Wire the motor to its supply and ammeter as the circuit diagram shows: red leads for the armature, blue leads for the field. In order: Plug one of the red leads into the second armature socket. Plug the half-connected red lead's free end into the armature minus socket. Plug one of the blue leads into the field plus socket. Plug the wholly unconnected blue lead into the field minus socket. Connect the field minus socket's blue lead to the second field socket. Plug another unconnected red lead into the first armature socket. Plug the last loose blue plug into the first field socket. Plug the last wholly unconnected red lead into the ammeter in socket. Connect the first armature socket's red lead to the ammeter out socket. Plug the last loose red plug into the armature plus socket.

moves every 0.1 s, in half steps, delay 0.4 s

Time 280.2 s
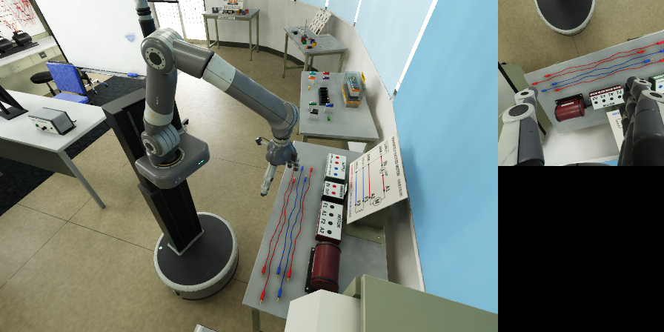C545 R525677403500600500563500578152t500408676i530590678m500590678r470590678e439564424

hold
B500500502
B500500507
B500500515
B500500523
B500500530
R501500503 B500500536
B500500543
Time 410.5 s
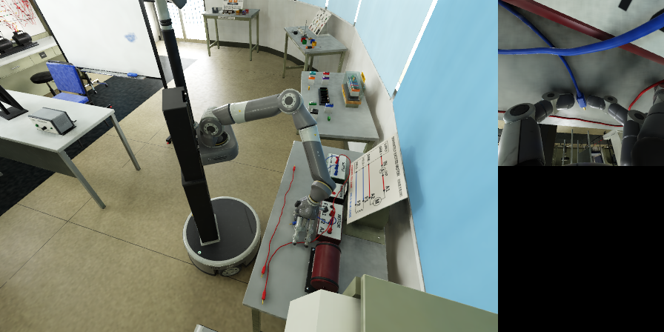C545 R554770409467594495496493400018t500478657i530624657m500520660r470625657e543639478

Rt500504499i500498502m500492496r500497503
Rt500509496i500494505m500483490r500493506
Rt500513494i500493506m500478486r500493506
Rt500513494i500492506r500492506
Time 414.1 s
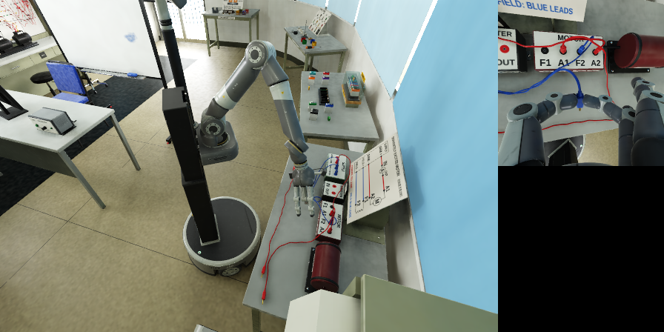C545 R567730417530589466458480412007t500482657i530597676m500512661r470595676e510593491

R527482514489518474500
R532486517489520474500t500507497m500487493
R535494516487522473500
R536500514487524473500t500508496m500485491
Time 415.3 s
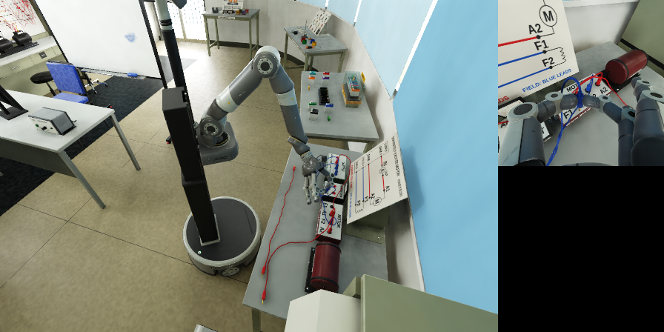C545 R588726424544553427416496446006t500482657i530597676m500512660r470595676e516598485

R528558494489512492500
R514546490
R505526491e514526491
R502510496t500512494m500479487r500499501e505510491
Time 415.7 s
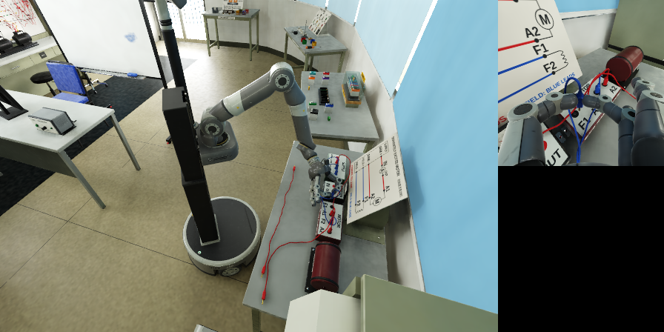C545 R597736426535537414407503463006t500483657i530597676m500512660r470595676e533617493

R501504498t500509496i500499500m500484491r500497501
R500500500500500500500t500506497i500498500m500489494
Rr500499500
R499500497i500498501
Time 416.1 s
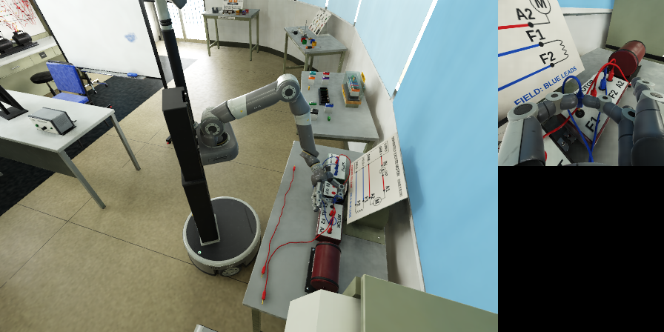C545 R600744424533533411406504466006t500483657i530597676m500512660r470595676e541630495

R499500497i500499500r500502500
hold
hold
hold
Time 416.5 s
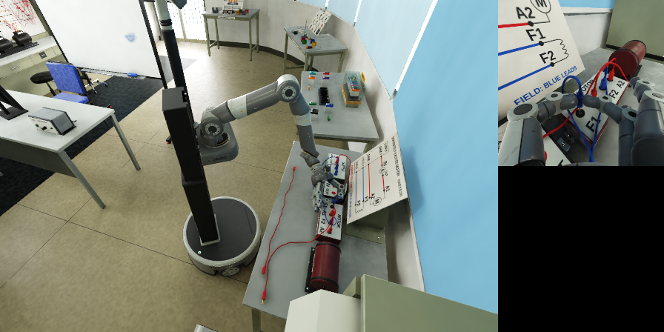C545 R600744424533532411406504466007t500482657i530595676m500512661r470592677e541631494

R499500502
hold
R501500503
hold
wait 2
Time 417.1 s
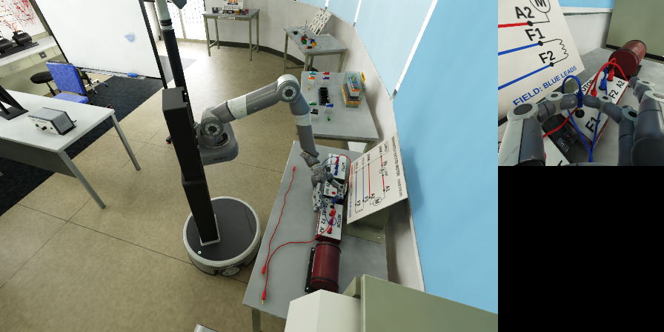C545 R600744424533533411406504466007t500482657i530594676m500512661r470594677e541631494

R498506499
R499512497
R501514498
R500514500
R499512502
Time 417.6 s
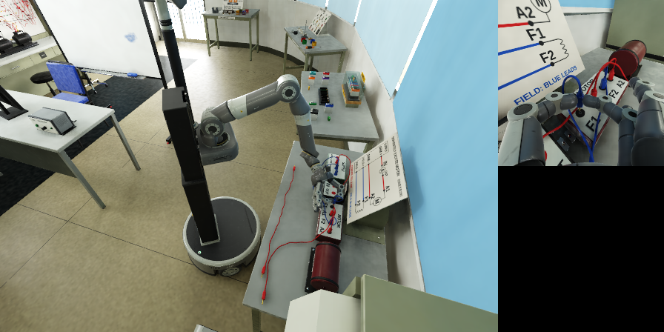C545 R600745424533533411406504466007t500482657i530594676m500512661r470594677e541631494

R500508500
R501508498
R500508500
hold
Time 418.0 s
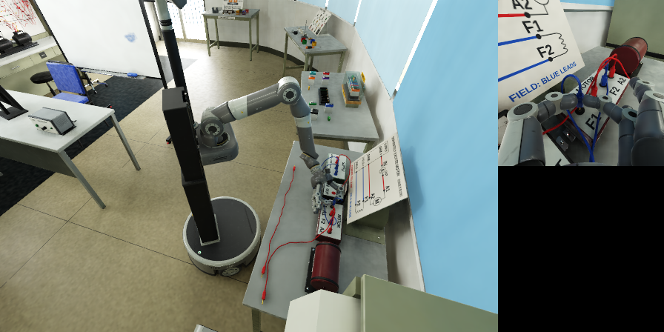C545 R600748424533533411406504466007t500482657i530594676m500512661r470594677e542633494

Rt500507496i500501500m500486492r500500499
Rt500509495m500484490
Rt500510495m500482489
R500504500t500512494m500479487
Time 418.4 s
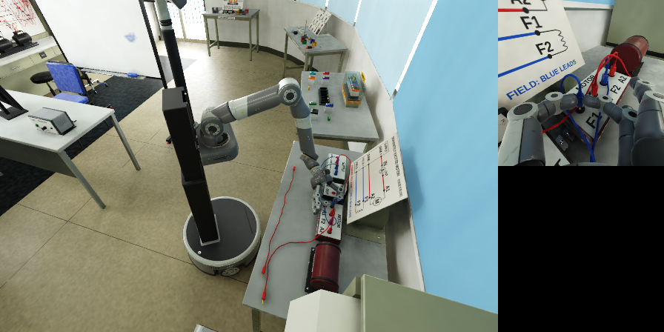C545 R600749424533532411406504466007t500482657i530594676m500512661r470594677e543635495

R502510501t500513493m500477485
R502516501
R502518501
R502518501
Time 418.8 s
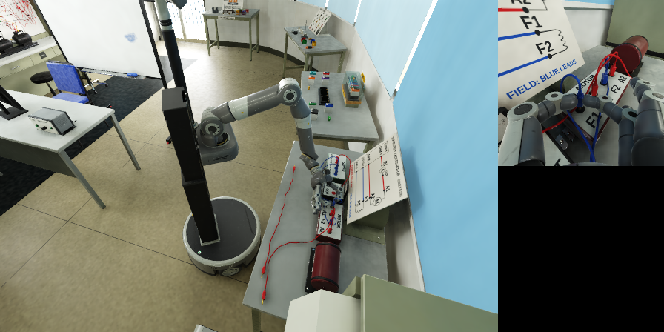C545 R600749424533532411406504466006t500482657i530595676m500512660r470594676e543635495

R502520501
R503522499
R503520499
R502518501
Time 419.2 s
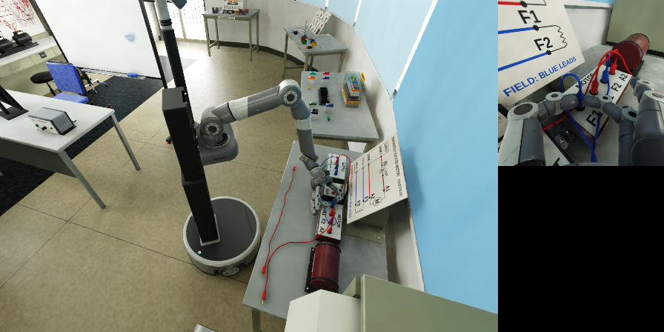C545 R600751424533532411406505467006t500483657i530595676m500512660r470594676e543637495

hold
hold
R503512499e502506492
R503508499
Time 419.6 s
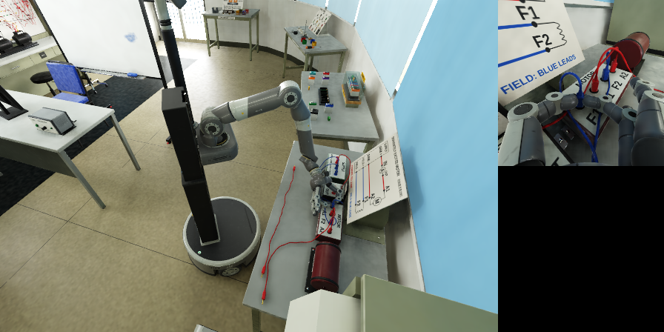C545 R600753423533532411406505467006t500483657i530595676m500513660r470594676e544638495

R502502501
R502498501
R503498499
hold
hold
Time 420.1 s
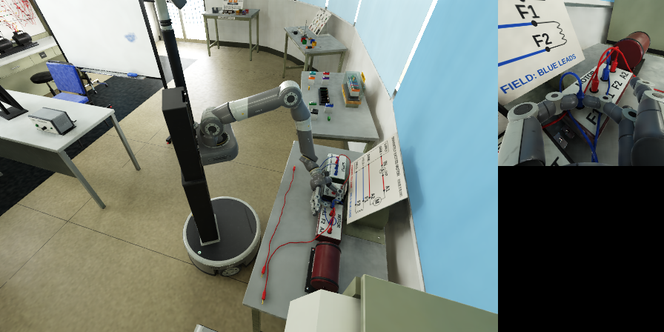C545 R600753424533533411406504467006t500483657i530595676m500512660r470594676e544638494

R502500501t500511494i500503499m500480487r500503499
Rt500504497i500514493m500491493r500515493
Rt500495500i500524486m500505499r500519490
Rt500492501i500522485m500510500r500521487
Rt500492501i500516487m500511500r500516489
Ri500508493r500512490
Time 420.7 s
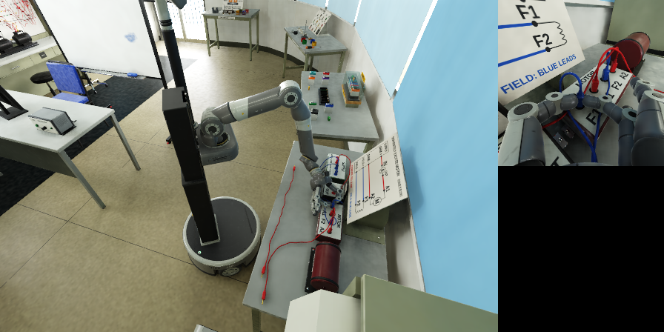C545 R600752424533533411406504467006t500483657i530596676m500512660r470595676e544637494

Rt500498500i500509492m500503500
Ri500505496r500504496
R497500501i500504497m500499500r500505496
R494498511i500501499
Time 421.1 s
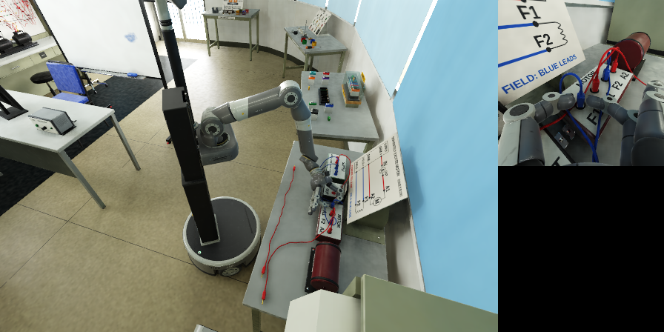C545 R600752424533533411406504466020t500477657i530618663m500521660r470619662e544637494

R493494521i500501499r500503497
R493488530
R493488526
R498494512
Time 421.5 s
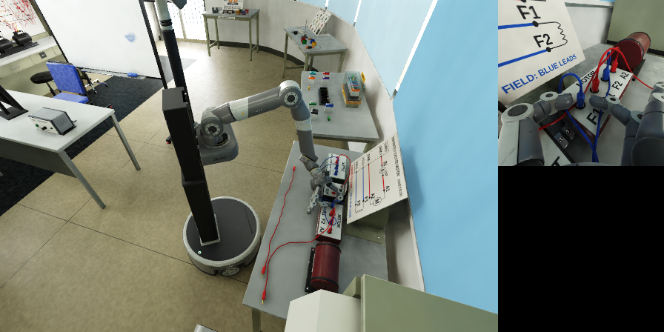C545 R600752424533533411406504466025t500475657i530624658m500524660r470622659e544637494

hold
hold
hold
R499498502503500499500
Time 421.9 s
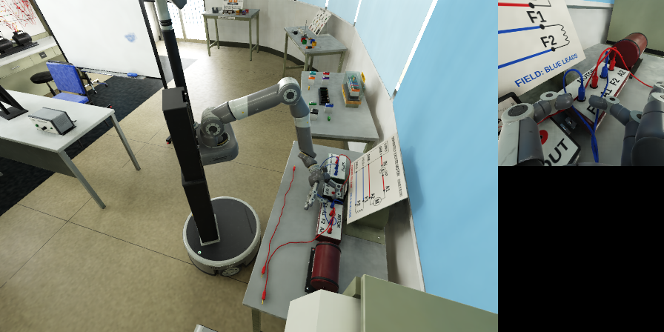C545 R599750429533533412406504466025t500475657i530623658m500523660r470625657e543635498

R500498504
R500490518513500500500
R502478535528498499500e471434465
R506466539534500495500
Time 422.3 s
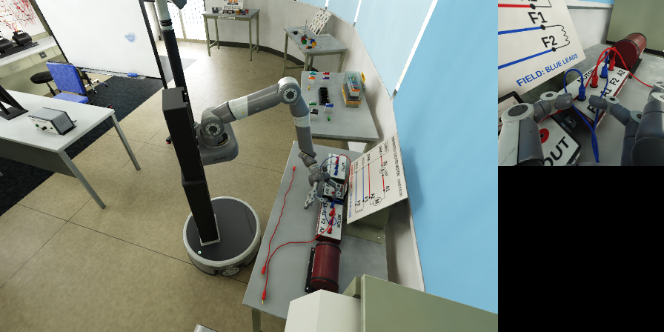C545 R599750429533533411406504466025t500475657i530623658m500523660r470625656e543635498

R512462538537500494500
R519460546539500491500
R519454555538500488500
R519446564533502488500
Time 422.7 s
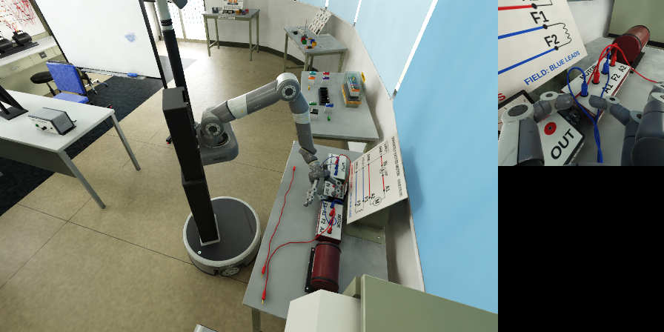C545 R599748434534542416406509467025t500475657i530623658m500523660r470625656e539627494

R515446562532502487500
R479462514531500489500e440444460
R437480452527498492500e430444439
R422496421522498496500e433454438
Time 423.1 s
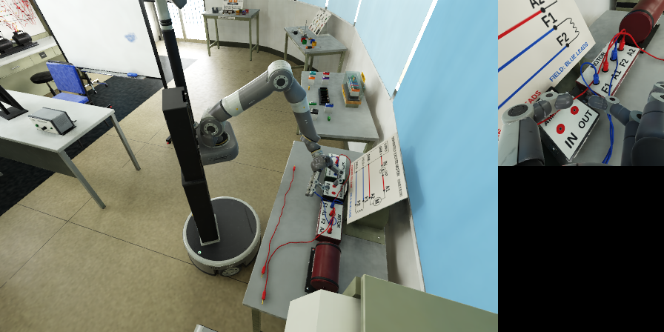C545 R602739444538561430407525471025t500475657i530623658m500523660r470625656e529611486

R422506421519498499500e443468445
R425510423513500500500e452476450
R424510420511504501500
R424512417510504503500
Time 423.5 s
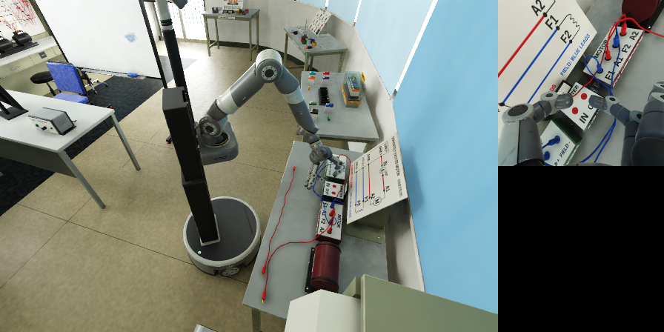C545 R598731447543571444410538479025t500475657i530623658m500523660r470625656e516599479

R425514418510504503500
R428516417509506505500
R429520416508508506500
R433520416507510508500
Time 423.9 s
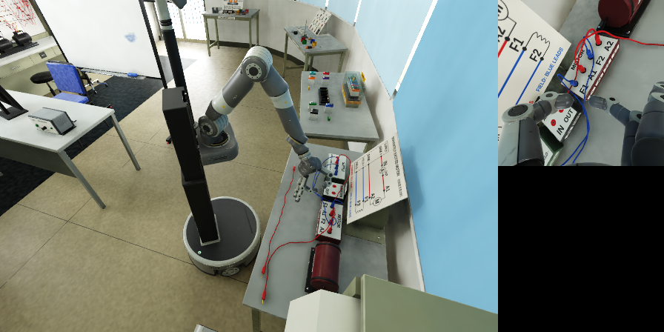C545 R581733430543576452410541484025t500475657i530623658m500523660r470625656e505593467

R433518417507510508500
R431520421508510511500
R429524420507510513500
R432524424505512512500
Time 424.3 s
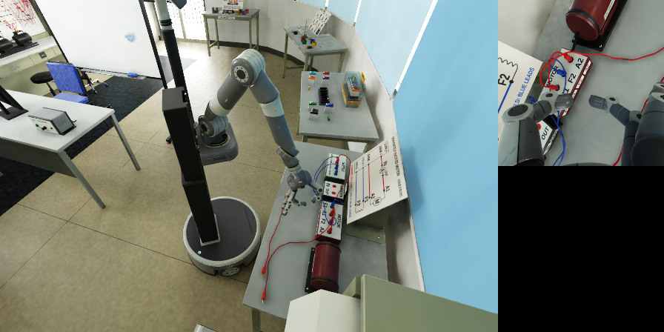C545 R565736412539581455408539490025t500475657i530623658m500523660r470625656e497592457

R431526425506514514500
R431526425505514516500
R436526428505514516500
R442526429505514516500
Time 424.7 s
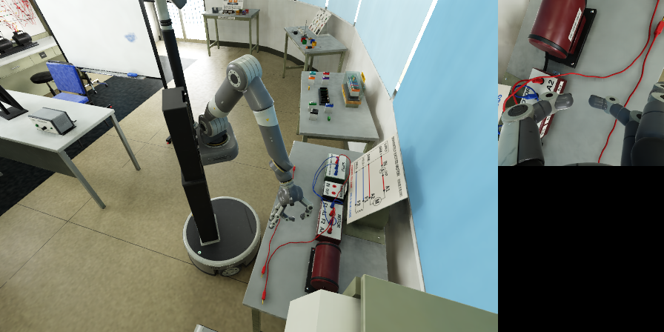C545 R549741393529586457405532499025t500475657i530623658m500523660r470625656e494594450

R447526432504514518500
R445530433504516522500
R440532433505520525500
R441534435505520525500
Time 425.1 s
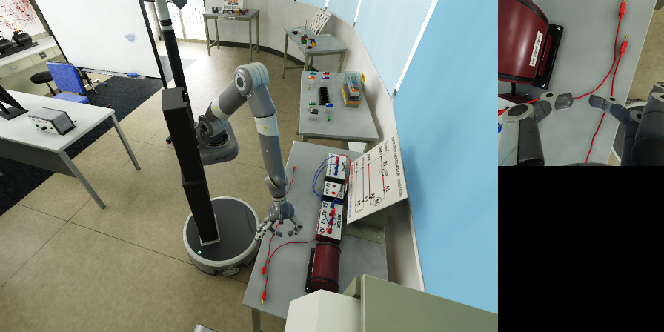C545 R534748377515590459403521511025t500475657i530623658m500523660r470625656e503600449

R445536442504518522500e554596483
R459536458503512515500
R474532473501506507500
R485520485
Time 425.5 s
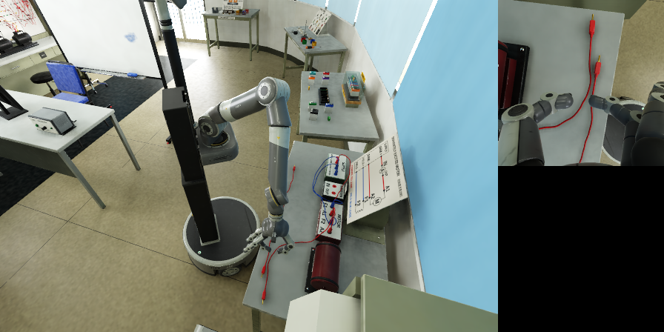C545 R521754361496593463403505524025t500475657i530623658m500523660r470625656e523617453

R493508496499500502500
R498502499
R498500499
hold
